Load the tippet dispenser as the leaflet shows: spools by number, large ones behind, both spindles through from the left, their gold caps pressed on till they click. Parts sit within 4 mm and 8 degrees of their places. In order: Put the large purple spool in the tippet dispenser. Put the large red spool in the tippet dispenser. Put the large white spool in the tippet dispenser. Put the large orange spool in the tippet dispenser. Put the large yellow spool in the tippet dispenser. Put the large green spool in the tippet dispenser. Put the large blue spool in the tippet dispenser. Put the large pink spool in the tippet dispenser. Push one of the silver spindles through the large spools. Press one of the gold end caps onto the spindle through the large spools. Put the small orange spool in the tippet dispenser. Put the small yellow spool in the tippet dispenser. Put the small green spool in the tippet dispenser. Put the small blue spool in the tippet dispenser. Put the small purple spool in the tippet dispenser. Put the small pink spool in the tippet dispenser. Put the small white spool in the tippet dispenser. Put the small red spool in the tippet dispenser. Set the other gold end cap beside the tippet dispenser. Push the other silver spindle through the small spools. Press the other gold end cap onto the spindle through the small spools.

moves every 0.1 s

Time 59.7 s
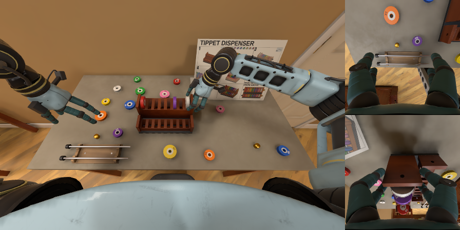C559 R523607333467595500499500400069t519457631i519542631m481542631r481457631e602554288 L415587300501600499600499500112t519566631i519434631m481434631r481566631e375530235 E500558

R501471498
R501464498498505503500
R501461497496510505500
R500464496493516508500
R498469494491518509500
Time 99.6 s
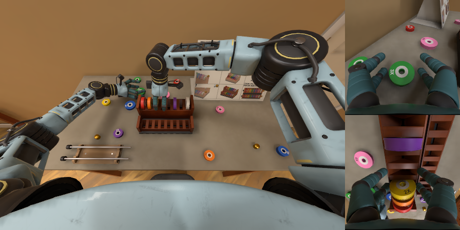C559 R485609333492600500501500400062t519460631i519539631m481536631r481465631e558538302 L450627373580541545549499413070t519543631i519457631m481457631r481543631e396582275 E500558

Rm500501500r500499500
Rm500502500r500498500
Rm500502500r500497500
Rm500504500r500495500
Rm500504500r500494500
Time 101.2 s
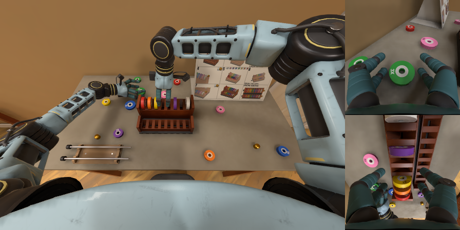C559 R492596332491600501500501400068t519458631i519542631m481542631r481458631e565532301 L451627373580541545549499413070t519543631i519457631m481457631r481543631e396582275 E500558

R562487487501503504500t500504500i500496500m500497500r500504500
R565494486501504504500t500507499i500490499m500489499r500511499e565497479
R565498485500505504500t500502500i500497500m500498500r500502500
R565501484500506504500t500505500i500493499m500492500r500507499
R565503484500506505500t500501500i500499500m500499500r500501500e563509463
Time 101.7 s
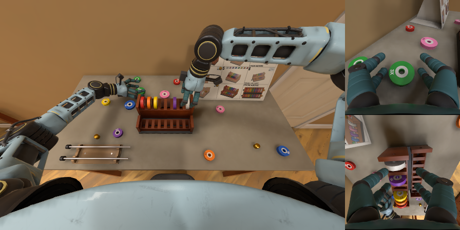C559 R518594327485599504493503400053t519465631i519534631m481533631r481466631e592530292 L450626373580541545549499413070t519543631i519457631m481457631r481543631e395582275 E500558

R565505483501506505500t500501500m500501500r500500501
R564506482501506506500t500501500i500499500m500499500r500501500
R563508480500506506500t500504500i500493500m500493500r500507500
R562510478500507506500i500497500m500497500r500503500
R561512477500507506500t500507499i500490498m500490498r500510498
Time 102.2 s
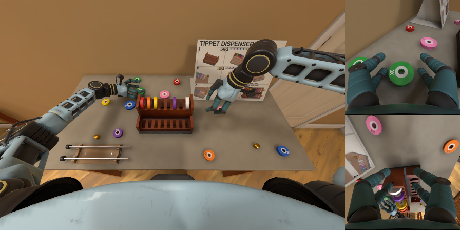C559 R543597319476597508483504401045t519469631i519530631m481529631r481470631e616538271 L450627373580541545549499413070t519543631i519457631m481457631r481543631e395582275 E500558

R560515475500507506500t500503500i500498500m500499500r500502500
R559516473500506506500t500504500i500493499m500493499r500508499
R558518471500506506500t500502501i500500501m500500501r500500501
R557520469500506506500t500504500i500493499m500493499r500507499
R556521468500506505500t500499501i500501501m500501501r500499501e503528427
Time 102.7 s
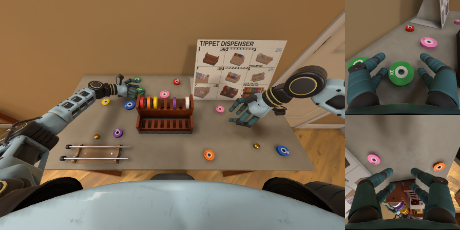C559 R567604309467594511474503404033t519474631i519523630m481523630r481477630e627550241 L450627373580541545549499413070t519543631i519457631m481457631r481543631e395582275 E500558

R554523466500506505500t500500501m500502501
R551524465500505505500r500497501
R548527463499505504500r500498500
R544527462499504504500t500501499e482515446
R535527465499503503500
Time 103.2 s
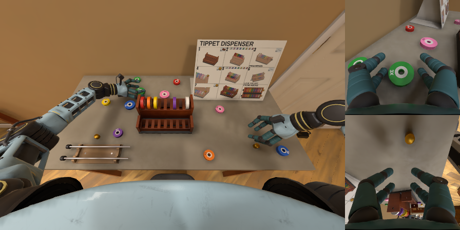C559 R588614295461591514467501406035t519474631i519525631m481526631r481474631e623559213 L450627373580541545549499413070t519543631i519457631m481457631r481543631e395582276 E500558

R525525471500502502500
R514521481
R507515490
R502509496
hold
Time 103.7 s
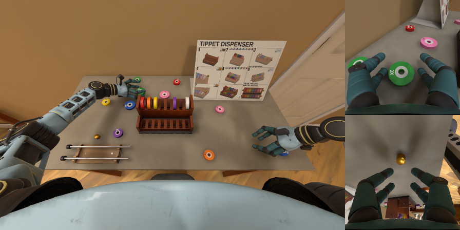C559 R593622289460591515466500406035t519474631i519525631m481526631r481474631e619561205 L450627373580541545549499413070t519543631i519457631m481457631r481543631e396582276 E500558

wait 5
R499499500
hold
hold
R499499499
hold
hold
hold
L498502499
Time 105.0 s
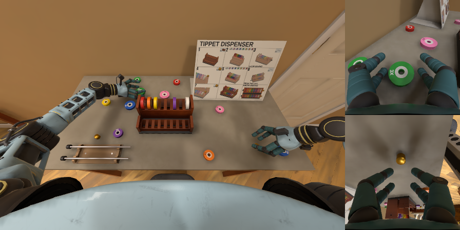C559 R592622289460591515466500406035t519474631i519525631m481526631r481474631e619561205 L450627373580541545549499413070t519543631i519457631m481457631r481543631e395582276 E500558

L497504499t500499500i500501500m500501500
L497505500t500494500i500508500m500508500r500493500
L498504500t500497500i500503500m500503500r500497500
Lt500493500i500510500m500510500r500490500
L500501499t500501500i500499500m500498500r500501500
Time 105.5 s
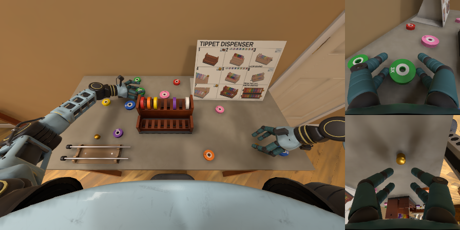C559 R592622289460591515466500406035t519474631i519525631m481526631r481474631e619561205 L449629373580541545549499413057t519537631i519464631m481463631r481537631e396583276 E500558

hold
Lt500501500i500497500m500497500r500502500
hold
Lt500496500i500503500m500503500r500496500
Lt500493500i500511499m500510499r500490499
Lt500485498i500524496m500523496r500477496
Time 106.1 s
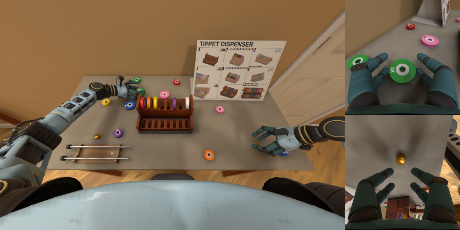C559 R592622289460591515466500406035t519474631i519525631m481526631r481474631e619561205 L449629373580541545549499413055t519536631i519465631m481463631r481536631e396583276 E500558

Lt500479495i500532491m500533491r500468491
Lt500504500i500493501m500500501r500499500
Lt500511502i500483503m500499500r500501500
hold
Lt500505501r500499500
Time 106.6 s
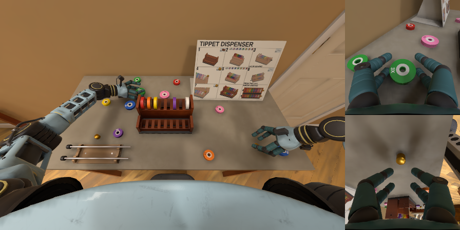C559 R592622289460591515466500406035t519474631i519525631m481526631r481474631e619561205 L449629373580541545549499413049t519533631i519469631m481464631r481537631e396583276 E500558

Lm500501500r500498500
hold
Lr500497500
L499497500
L500492500m500502500
L500487500r500497500
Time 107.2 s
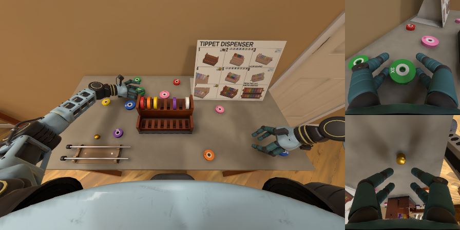C559 R592622289460591515466500406035t519474631i519525631m481526631r481474631e619561205 L449628374580541545549499413054t519535631i519465631m481464631r481536631e396583276 E500558

L500485499r500496500
L499487498
Lm500503500
hold
hold
Lm500504500
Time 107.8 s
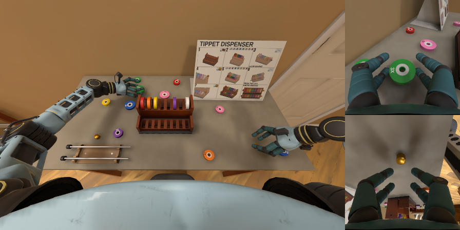C559 R592622289460591515466500406035t519474631i519525631m481526631r481474631e619561205 L449624373579541545549499413054t519535631i519465631m481464631r481536631e394581276 E500558

hold
L500497499r500496499
L502487499499500503500m500504500
L505475499497499506500m500505500
L511464497496500512500e485467505
L518459494495500517500
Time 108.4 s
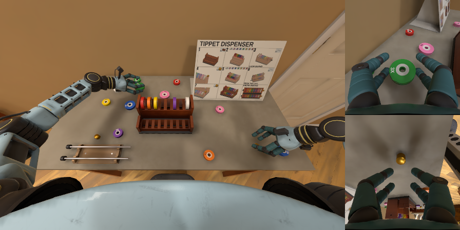C559 R593622289461591515466500406035t519474631i519525631m481526631r481474631e619561205 L452616373576549544550501413054t519535631i519465631m481464631r481536631e392576276 E500558

L523460490496501520500
L525463487496502522500
L525468484496503522500m500505499r500495500
L525472483496504522500
L524476483496505522500
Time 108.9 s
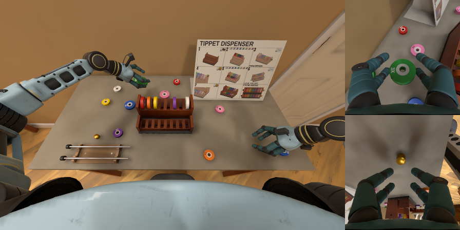C559 R592621289460591515466500406035t519474631i519525631m481526631r481474631e619561205 L462603368558572538545511411054t519535631i519465631m481465631r481536631e389560280 E500558

L523478483496505522500
L523481482495505522500
L523483482495506522500r500494500e522475522
L523485480494506522500
L523486479494507522500m500505500
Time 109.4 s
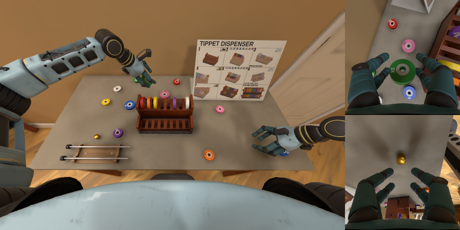C559 R592622289461591515466500406035t519474631i519525631m481526631r481474631e619561205 L471596360535589529533517407054t519535631i519465631m481465631r481536631e397550289 E500558

L523487477494507521500
L523489476493507521500
L523490476492507520500
L522491475492508520500r500494499
L522492473491508520500
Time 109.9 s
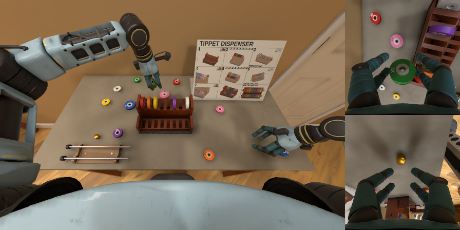C559 R592622289460591515466500406035t519474631i519525631m481526631r481474631e619561205 L480592350509598517518515403054t519535631i519465631m481464631r481535631e410542297 E500558

L522493471491508520500
L523497468490508520500m500506499
L523501467490508519500e544489510
L522509468490507517500
L519516472492506515500
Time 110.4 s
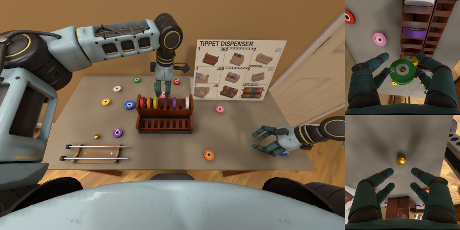C559 R592622289460591515466500406035t519474631i519525631m481526631r481474631e618561205 L489592337483598504504505400054t519535631i519465631m481465631r481535631e427537302 E500558

L513523479494505511500
L507525487496503507500
L503522494497502503500
L500517498
L500510499
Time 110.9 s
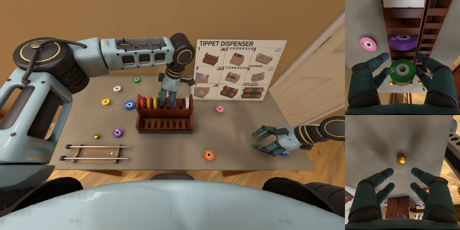C559 R592621289460591515466500406035t519474631i519525631m481526631r481474631e618561205 L492601333475597499500499400054t519535631i519465631m481465631r481535631e435541303 E500558

hold
hold
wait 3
L498500499
L497500499
hold
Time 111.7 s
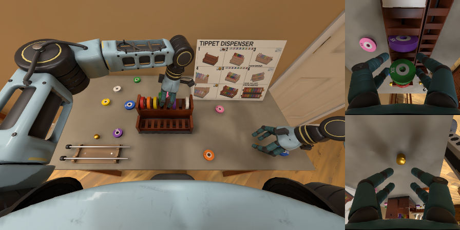C559 R592622289460591515466500406035t519474631i519525631m481526631r481474631e618561205 L491602333475597499500499400054t519535631i519465631m481465631r481535631e435542303 E500558

Lm500506499
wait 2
L498500499m500506500
L497502498501499501500
L495503498
L496504498
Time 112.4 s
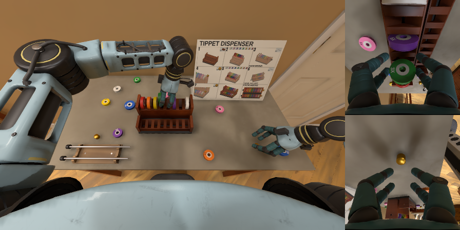C559 R592622289460591515466500406035t519474631i519525631m481526631r481474631e618561205 L491603333474597500501500400054t519535631i519465631m481465631r481535631e434542303 E500558

L497504500500500501500
L498504500
L499505500
L499505499m500507499
L499504499
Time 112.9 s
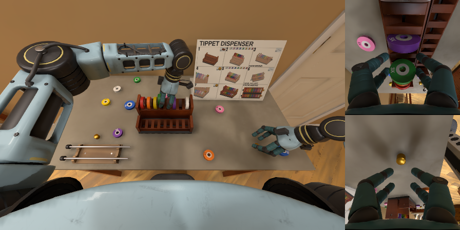C559 R592622289460591515466500406035t519474631i519525631m481526631r481474631e618561205 L490605333473596500501500400054t519535631i519465631m481465631r481535631e435543303 E500558

hold
L499501499r500494499
hold
hold
hold
L499499499500500499500
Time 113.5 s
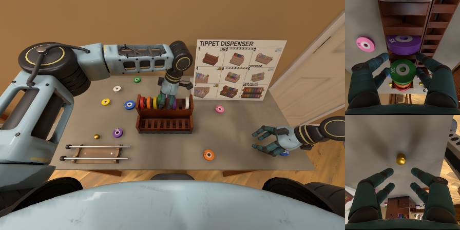C559 R592622289460591515466500406035t519474631i519525631m481526631r481474631e618561205 L490605333473596500501500400054t519535631i519465631m481465631r481536631e435543303 E500558

L499500499500500497500r500493499
L499500499500500495500
L499501499500500494500
L499501499500500494500m500506499
L499502498500500493500
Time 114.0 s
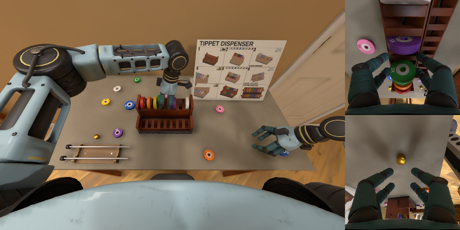C559 R592621289460591515466500406035t519474631i519525631m481526631r481474631e619561205 L490606333480598500501500400054t519535631i519465631m481465631r481535631e432544303 E500558

L499501498500500493500
L499502498500500493500m500506500
L499502498500500493500
L500502499500500493500r500493500
L500502499500500494500e491500498
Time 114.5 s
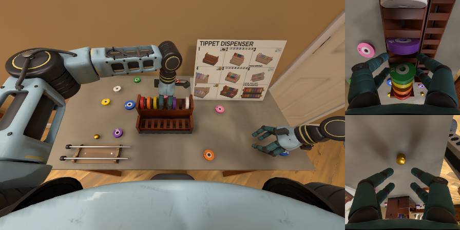C559 R592621289460591515466500406035t519474631i519525631m481526631r481474631e619561205 L491607333490599500500500400054t519535631i519465631m481465631r481535631e427545303 E500558

L500501499500500496500
hold
hold
hold
Lt500508500i500492500m500498500r500502500
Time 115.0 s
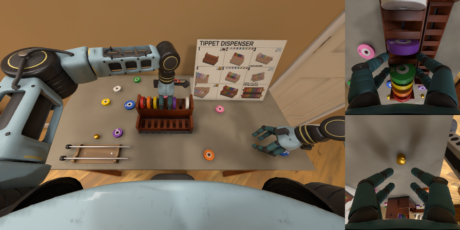C559 R592621289460591515466500406035t519474631i519525631m481526631r481474631e618561205 L491607333492600500501500400054t519535631i519465631m481464631r481535631e425545302 E500558

Lm500496500r500504500
Lm500495500r500505500
Lm500495500r500505500
Lm500496500r500505500
hold
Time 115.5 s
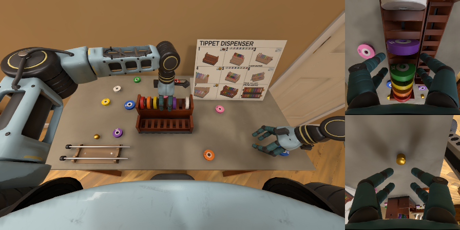C559 R592621289460591515466500406035t519474631i519525631m481526631r481474631e618561205 L491607333492600500501500400069t519543631i519458631m481458631r481542631e425545302 E500558

Lm500498500
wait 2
L499494499
L499488499
L498477499
L496468499501500499500
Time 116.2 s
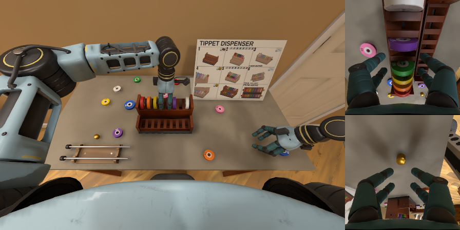C559 R592621289460591515466500406035t519474631i519525631m481526631r481474631e618561205 L491603333492600500501500400069t519543631i519457631m481457631r481543631e425544302 E500558

L486459498502500495500
L474455498503500490500
L460462499505499484500
L452473500506498480500e432501468
L449487503507496478500
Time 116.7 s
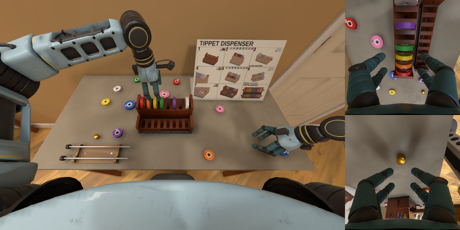C559 R592621289460591515466500406035t519474631i519525631m481526631r481474631e619561205 L479588333511599507502506400069t519543631i519457631m481457631r481543631e408540295 E500558

L451496504506495478500
L454502506506494477500
L457506507505494477500
L458509509505494477500
L460511510504494477500
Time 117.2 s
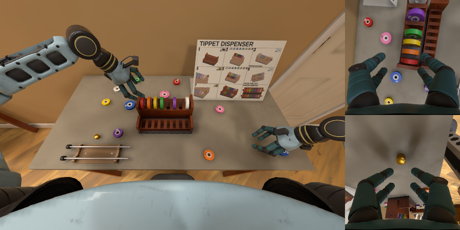C559 R592622289460591515466500406035t519474631i519525631m481526631r481474631e619561205 L461589337542589516514512402069t519543631i519457631m481457631r481543631e385548276 E500558

L463514511504495477500
L465517511504495476500
L466521512504495476500
L467525511503494476500
L469528511503494476500
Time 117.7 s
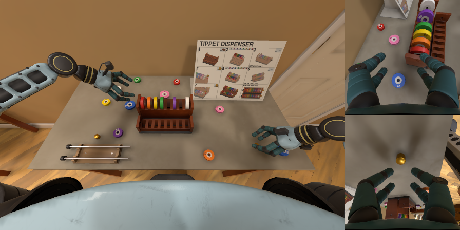C559 R593622289460591515466500406035t519474631i519525631m481526631r481474631e619561205 L448597342568569524525510404069t519543631i519457631m481457631r481543631e377554261 E500558

L471532511502495476500
L475537511502496476500
L478543510502496477500
L484549508502496478500
L488551505502496480500
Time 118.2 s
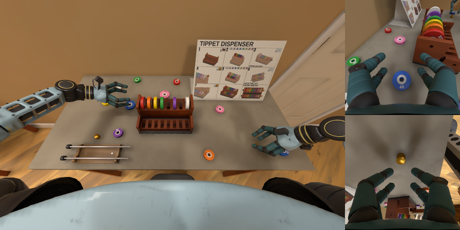C559 R593622289461591515466500406035t519474631i519525631m481526631r481474631e619561205 L439614347586542530532502405069t519543631i519457631m481457631r481543631e377563259 E500558

L493547502502497485500e513536508
L497539500
L499528498e510524502
L500518498500500499500
L500510498
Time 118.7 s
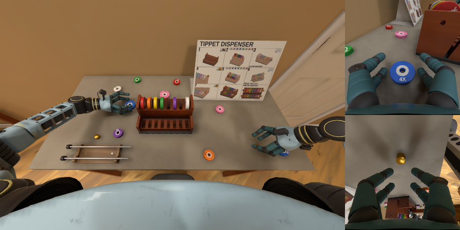C559 R592622289460591515466500406035t519474631i519525631m481526631r481474631e619561205 L438628347589532532534499406069t519543631i519457631m481457631r481543631e382575261 E500558

hold
hold
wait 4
L501499499
hold
hold
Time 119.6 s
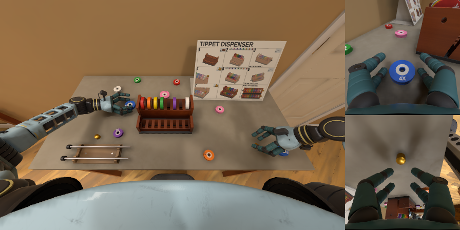C559 R593622289460591515466500406035t519474631i519525631m481526631r481474631e619561205 L438628347589532532534499406069t519543631i519457631m481457631r481543631e382576262 E500558

hold
L501500499
L501501499i500501500
Lt500494500i500509500m500508500r500492500e501506499
L501501500t500497500i500502500m500503500r500497500
Lt500492499i500511499m500511499r500489499
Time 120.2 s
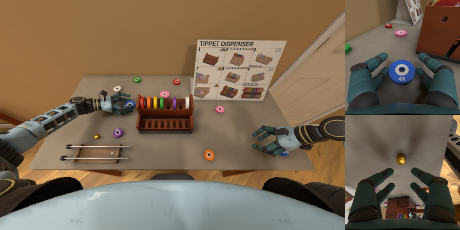C559 R593622289461591515466500406035t519474631i519525631m481526631r481474631e619561205 L438628347589532532534499406061t519539631i519462631m481461631r481539631e383576261 E500558

Lt500501500i500498500m500499500r500501500
hold
Lt500502501i500497501m500498500r500502500
Li500499500
Lt500496500i500504500m500504500r500496500
Lt500493499i500511499m500511499r500489499
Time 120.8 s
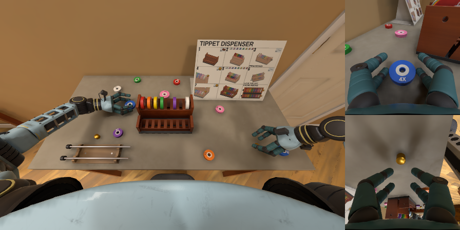C559 R593621289460591515466500406035t519474631i519525631m481526631r481474631e619561205 L438628347589532532534499406060t519538632i519462631m481462631r481538631e383577261 E500558

Lt500497500i500503500m500503500r500497500
Lt500494499i500511498m500512498r500488498
Lt500501500i500497500m500502500r500499500
Lr500498500
hold
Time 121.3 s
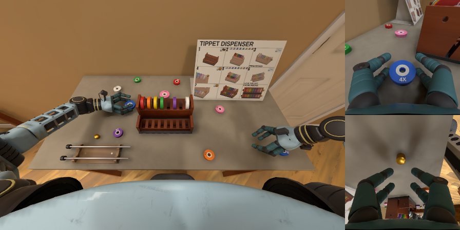C559 R593621289460591515466500406035t519474631i519525631m481526631r481474631e619561205 L438628347589532532534499406050t519534631i519468631m481464631r481537631e383577261 E500558

hold
hold
L499494499m500503499
L499489499r500496499e498499496
L500485499m500504499
